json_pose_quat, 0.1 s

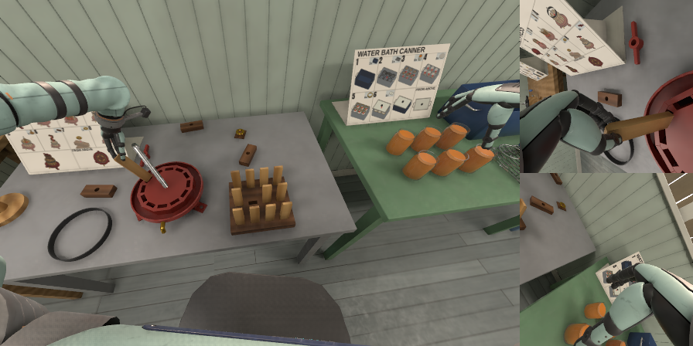R 443 -389 386, 8 -19 -98, 93 37 0, 81, tips 13 -10 103, 18 89 104, 3 90 105. L 470 475 199, -55 -12 -82, -31 -89 34, 7, tips 14 -28 104, 20 -48 106, 6 -47 105. Base. Camera 112 5 645, 59 5 -81, 7 -100 -1
{"right": {"position": [0.443, -0.389, 0.386], "rotation": [0.087, 0.556, 0.824, -0.059], "gripper": 0.081, "thumb": [0.013, -0.010, 0.103], "index": [0.018, 0.089, 0.104], "middle": [0.003, 0.090, 0.105]}, "left": {"position": [0.470, 0.475, 0.199], "rotation": [0.125, 0.934, -0.201, -0.270], "gripper": 0.007, "thumb": [0.014, -0.028, 0.104], "index": [0.020, -0.048, 0.106], "middle": [0.006, -0.047, 0.105]}, "base": [0.000, 0.000, 0.000]}

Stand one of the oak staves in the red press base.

{"right": {"position": [0.443, -0.388, 0.386], "middle": [0.003, 0.089, 0.105]}, "left": {"position": [0.471, 0.477, 0.194], "rotation": [0.128, 0.934, -0.202, -0.265], "gripper": 0.000, "thumb": [0.016, -0.045, 0.098], "index": [0.018, -0.039, 0.102], "middle": [0.005, -0.041, 0.101]}}
